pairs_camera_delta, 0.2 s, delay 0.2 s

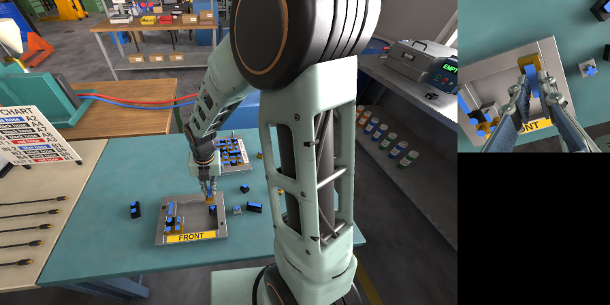R -73 140 679, 1 69 72, 100 -4 3, 12. Base. Camera 702, 0 -69 -72

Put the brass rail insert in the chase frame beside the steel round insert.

position x=-24 y=+27 z=-5 rotation rx=-0.3 ry=-2.8 rz=-2.8 grip=-12 | base forward=+0 left=+0 turn_left=+0.0
